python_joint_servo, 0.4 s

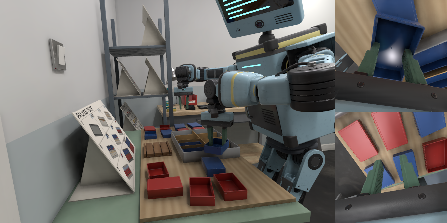R joints 102 56 -85 117 -90 94 -21, 413 -255 174, 0 0 -100, 99 -14 0, 29. L joints 88 53 -84 125 -102 90 -57, 370 218 94, 0 0 -100, 78 -62 0, 40. Torso joints 488. Base. Camera 610 909 344, -8 -98 -16, -99 9 -5
right.servo_j([1.784, 0.972, -1.483, 2.046, -1.564, 1.632, -0.360])
right.gripper.move(0.029)
left.servo_j([1.544, 0.923, -1.471, 2.177, -1.778, 1.569, -0.995])
left.gripper.move(0.040)
torso.move(0.488)
base.move(0.000, 0.000, 0.000)

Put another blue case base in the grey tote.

right.servo_j([1.776, 0.970, -1.488, 2.041, -1.567, 1.627, -0.363])
left.servo_j([1.575, 0.671, -1.498, 2.035, -1.774, 1.585, -1.159])
left.gripper.move(0.045)
torso.move(0.490)
